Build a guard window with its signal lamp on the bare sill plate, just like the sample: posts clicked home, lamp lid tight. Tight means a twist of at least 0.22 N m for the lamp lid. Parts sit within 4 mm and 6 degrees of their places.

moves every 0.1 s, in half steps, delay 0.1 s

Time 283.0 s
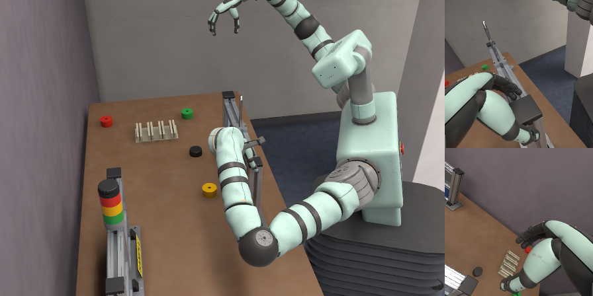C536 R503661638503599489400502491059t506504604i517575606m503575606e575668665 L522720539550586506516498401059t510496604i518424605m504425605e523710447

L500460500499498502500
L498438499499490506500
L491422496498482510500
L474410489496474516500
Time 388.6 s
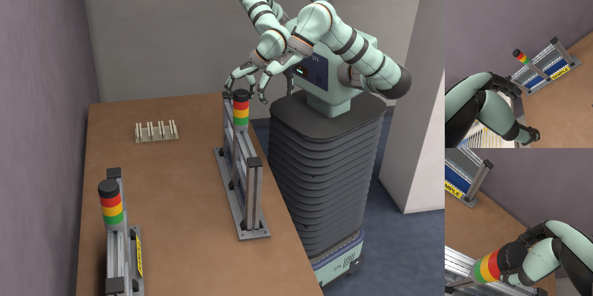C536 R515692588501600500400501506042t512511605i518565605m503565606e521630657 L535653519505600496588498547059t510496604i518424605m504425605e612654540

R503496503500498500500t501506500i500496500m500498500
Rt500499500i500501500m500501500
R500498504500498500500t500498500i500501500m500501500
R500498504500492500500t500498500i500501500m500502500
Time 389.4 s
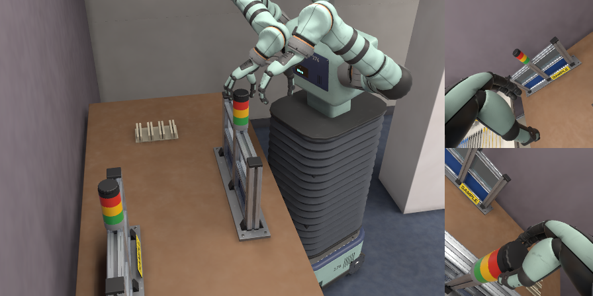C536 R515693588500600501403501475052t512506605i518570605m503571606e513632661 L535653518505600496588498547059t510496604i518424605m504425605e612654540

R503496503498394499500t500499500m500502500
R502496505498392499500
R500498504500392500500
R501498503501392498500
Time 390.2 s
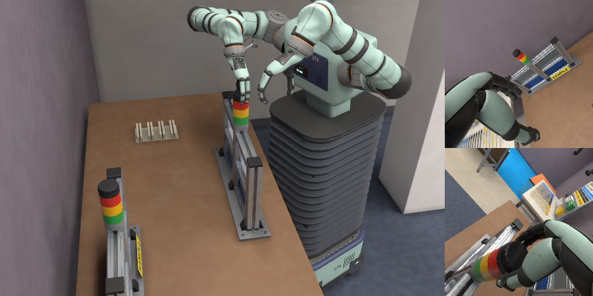C536 R516692589498600501541502409058t512504605i518574605m503575606e481668675 L535653519505600496588498547059t510496604i518424605m504425605e612654540

R504498502499410497500
R506498502499430497500
R503498503501460498500
hold
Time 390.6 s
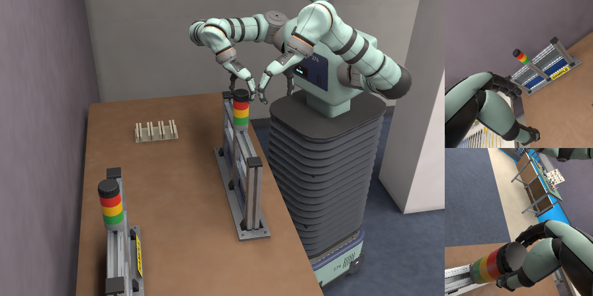C536 R516692589499600500582500442058t512504605i518574605m503575606e484674667 L535653518505600496588498547059t510496604i518424605m504425605e612654540

hold
hold
R500498504500502500500t500505500i500495500m500494500
R498498504t500510500i500489500m500489500
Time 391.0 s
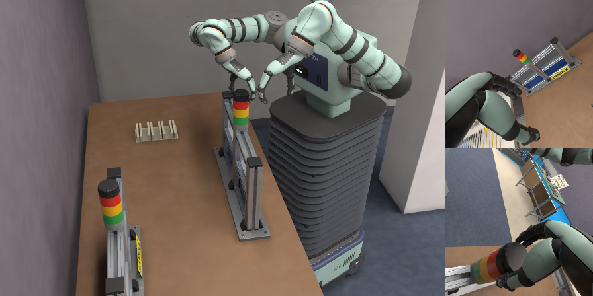C536 R516692589499600500582500442057t512505605i518573605m503574606e484674667 L535653519505600496588498547059t510496604i518424605m504425605e612654540

R498498504500504500500t500511500i500489500m500488500
R498498504500508500500t500510500i500490500m500494500
R500498504500528500500t501502500i500498500m501499499
R500498504500556500500t501510499i499493499m501496498
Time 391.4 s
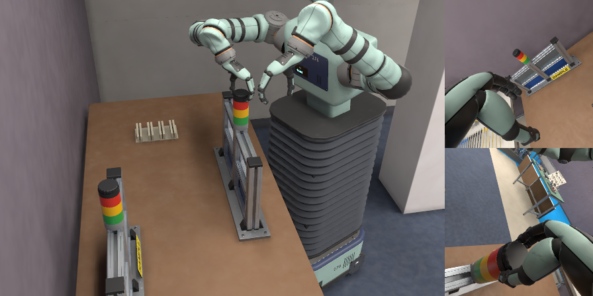C536 R516692589499600500575501434044t512510605i518566606m503566606e483674669 L535653518505600496588498547059t510496604i518424605m504425605e612654540

R498498504500582500500t502519497i499488498m500493498
R499498502500600500500t502522496i499486497m500492498
R499496502500606500500t502523496i499484497m500490498
R497496501500606500500
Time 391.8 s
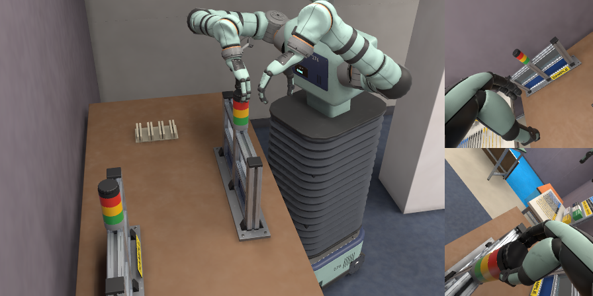C536 R516693589500600502514502401042t512512605i519566605m503566605e482662677 L535653519505600496588498547059t510496604i518424605m504425605e612654540

R497496501499608502500
R498496504499610502500t502522495
R498496504499608502500
R498496504500608500500
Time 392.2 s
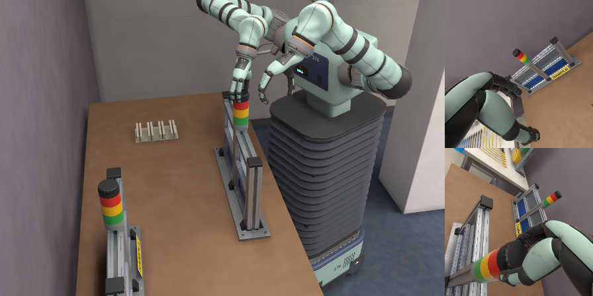C536 R516693588501600501437502423042t512511605i519565605m503565605e494642672 L535653518505600496588498547059t510496604i518424605m504425605e612654540

R498496506499608502500
R498496506499604502500
R500496504500476500500t506523496
hold
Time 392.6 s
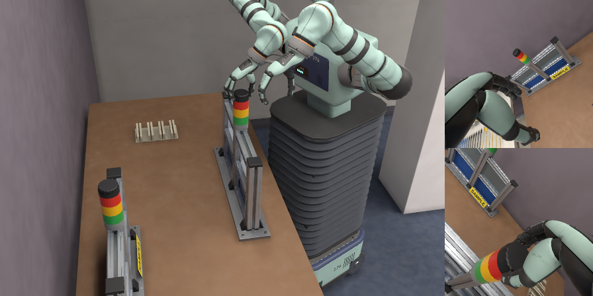C536 R516693587501600502411502454042t511511604i518564605m503566605e505634667 L536654518504600496588498547059t510496604i518424605m504425605e612654540

hold
Rt498523495m501493498
hold
R503498503499502497500t496529493i499482496m501491498
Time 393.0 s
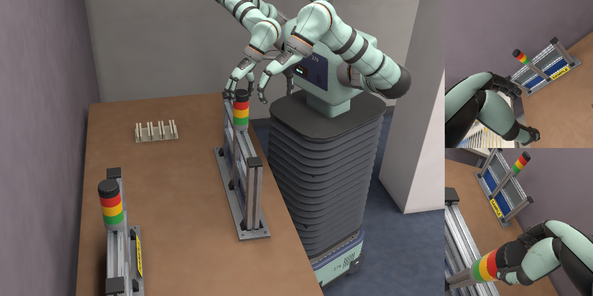C536 R515693588501600501416501446041t517511604i518565605m503564605e502636668 L535653518505600496588498547059t510496604i518424605m504425605e612654540

R501496503498508499500t499538488i499476493m501487496
R501496503500512500500t499539487i499475492
R504496502500514500500t500541486i499473492m501485496
R504496502499516502500
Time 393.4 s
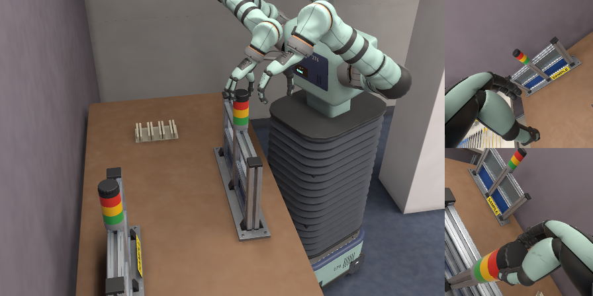C536 R515693588501600501412502453040t514511605i519564605m503565605e505635666 L535653519505600496588498547059t510496604i518424605m504425605e612654540

R503494503497516501500
R502494505498516499500
R502496505500516500500m500483495
R502496505500516500500
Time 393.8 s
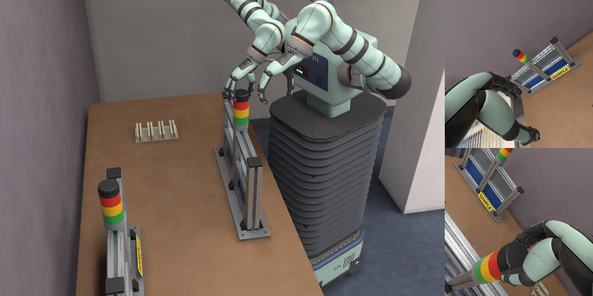C536 R515693587501600500406501465040t510512604i521563606m504565606e509632664 L535653518505600496588498547059t510496604i518424605m504425605e612654540

R502494505500516500500
R501494507500516500500t509540486
R501494507500516500500
R503494508500516500500
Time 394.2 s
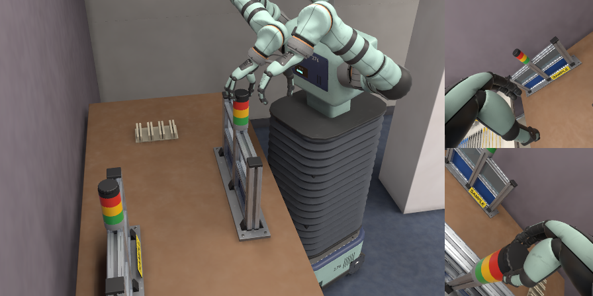C536 R515692587501600500403501476040t507512604i522562606m504566606e512631663 L535654518505600496588498547059t510496604i518424605m504425605e612654540

R503496508500512500500t513540485
R501496507500498500500
hold
Rt515540485i495475491m499481494
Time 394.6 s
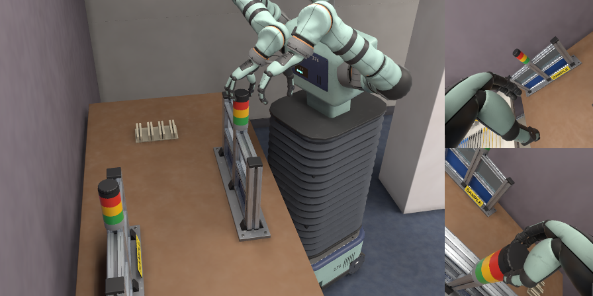C536 R515692587501600500403501477039t507512604i522562606m504566606e513631662 L535653518505600496588498547059t510496604i518424605m504425605e612654540

hold
hold
Rt512523495i497491498m500499499
Rt505486500i503518500m501517500
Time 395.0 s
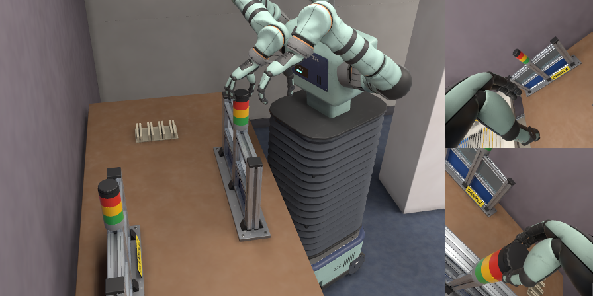C536 R515692587501600500403501477040t508512604i521563606m504566606e513631662 L535653518505600496588498547059t510496604i518424605m504425605e612654540

Rt504481499i503520499m502519500
Ri503520498m502520499
R499498502t500485498i500513498m500508499
Rt501496500i496501500m499498500
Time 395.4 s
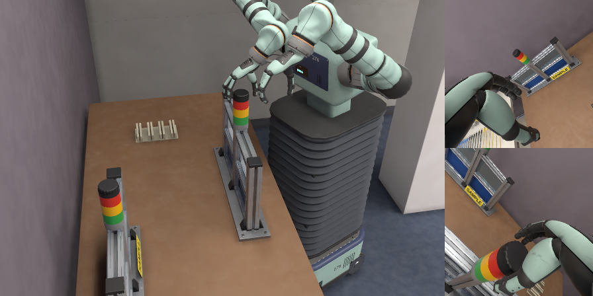C536 R515692588501600500403501478079t512494604i524585605m506587606e513631662 L535653519505600496588498547059t510496604i518424605m504425605e612654540

Rt501501500i495496501m498494500
Rt501505501i495494501m499494500
Rt501505501
hold
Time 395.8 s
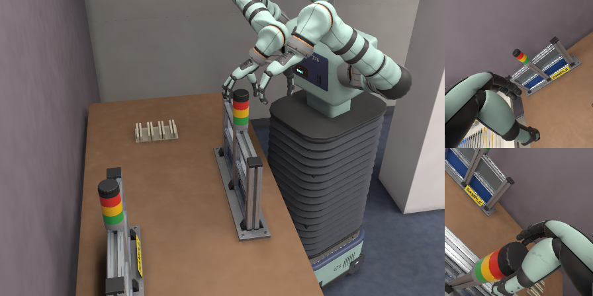C536 R516692587501600500403501478072t514496604i518581605m504580606e513631662 L535653519505600496588498547059t510496604i518424605m504425605e612654540

hold
hold
R501478503t501501500
R502456505500498500500
R508444508500492500500
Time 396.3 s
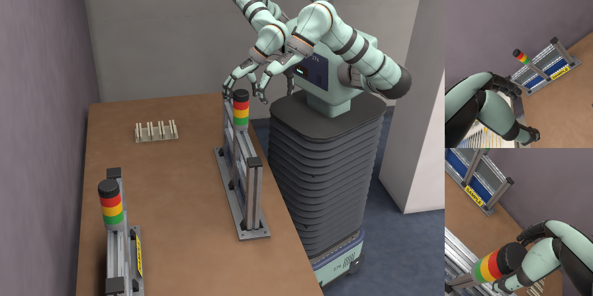C536 R515689587501600500403501478070t514498605i518580605m504580606e514629663 L535653518505600496588498547059t510496604i518424605m504425605e612654540

R520438509500486500500
R539428510500480500500
R556420511500474500500
R563424509499474502500
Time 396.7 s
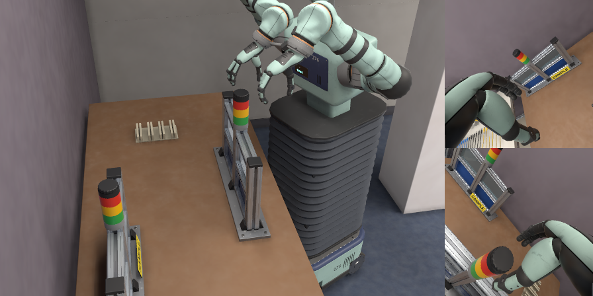C536 R522675589501600501406501465069t515499605i518580605m504580606e517624668 L535653519505600496588498547059t510496604i518424605m504425605e612654540

R563436509500476500500
R551452508500486500500
R536466507498494499500
R520482504
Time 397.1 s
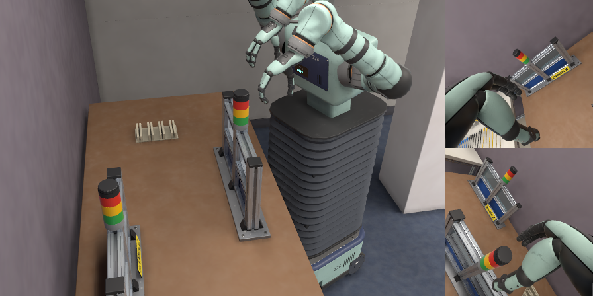C536 R534663590500600500412500452069t515499605i518580605m504580606e522620670 L535653519505600496588498547059t510496604i518424605m504425605e612654540

hold
hold
hold
hold
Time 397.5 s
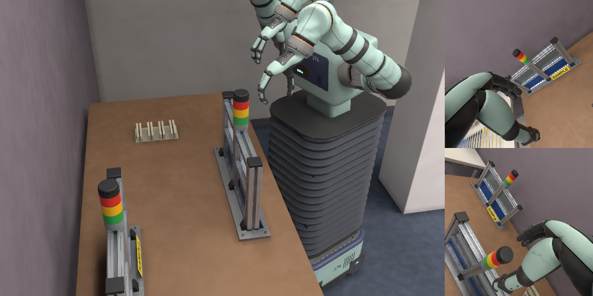C536 R536662590501600500412501452069t515499605i518580605m504580606e523620670 L535653519505600496588498547059t510496604i518424605m504425605e612654540

hold
hold
hold
hold
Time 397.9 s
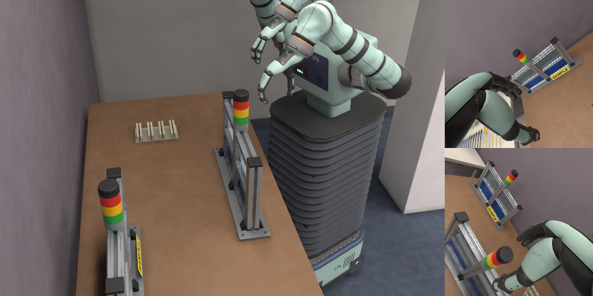C536 R536662590501600500412501452069t515499605i518580605m504580606e523620670 L535653519505600496588498547059t510496604i518424605m504425605e612654540

hold
hold
hold
hold
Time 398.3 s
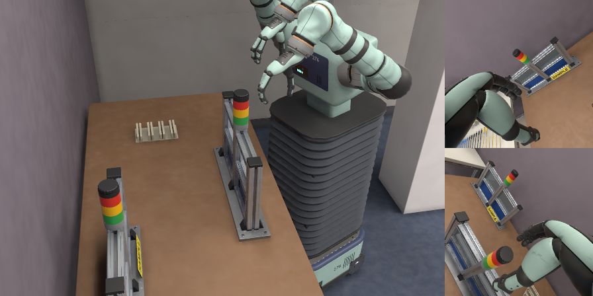C536 R536662590501600500412501452069t515499605i518580605m504580606e523620670 L535653519505600496588498547059t510496604i518424605m504425605e612654540

done
